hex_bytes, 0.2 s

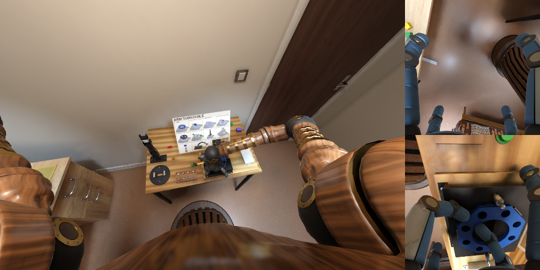R 74 929 341, 8 99 11, 56 -13 81, 22, tips 0 -21 162, 116 0 177, 0 21 162, -116 0 177. L -660 567 -194, 1 100 0, 19 -1 98, 195, tips 0 110 179, 110 0 179, 0 -110 179, -110 0 179. Base. Camera 988, 0 84 55, 100 0 0

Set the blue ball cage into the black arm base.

802803804800800800F6D8007C382780080080080086C857800800800800800800800800800000800800800800800800800800800800800800800800800
